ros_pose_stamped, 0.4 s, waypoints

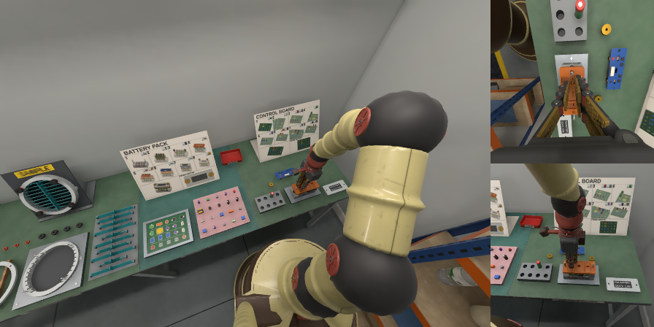R 455 -128 110, 0 0 -100, 96 28 0, 12. Base. Camera 47 186 941, 55 -3 -83, -5 -100 0
pose: {position: {x: 0.4553, y: -0.1281, z: 0.1101}, orientation: {x: -0.602, y: -0.799, z: 0.000, w: 0.002}}
gripper: {position: 0.0118}
base: {forward: 0.0000, left: 0.0000, turn_left: 0.000}

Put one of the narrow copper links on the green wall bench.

pose: {position: {x: 0.4558, y: -0.1286, z: 0.0992}, orientation: {x: -0.602, y: -0.798, z: 0.001, w: 0.001}}
gripper: {position: 0.0119}
base: {forward: 0.0005, left: 0.0003, turn_left: 0.000}
